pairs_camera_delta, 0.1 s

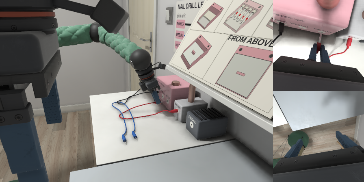R -105 56 220, 1 93 37, 25 36 -90, 110. L 94 43 871, 38 82 43, 25 36 -90, 13. Base. Camera 411, -1 -93 -37

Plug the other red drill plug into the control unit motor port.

R: position x=+0 y=+0 z=+0 | L: position x=+5 y=-1 z=+1 grip=-13 | base forward=+0 left=+0 turn_left=+0.0
